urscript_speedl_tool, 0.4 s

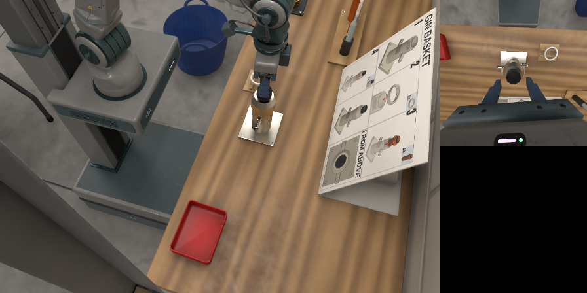R 78 696 566, 0 100 0, 20 0 98, 54. Camera 889, -4 87 49, 100 4 0

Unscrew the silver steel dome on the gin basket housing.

speedl(in_tool([0.005, 0.001, 0.074, 0.00, 0.00, 0.00]), a=5)
rq_move(130)
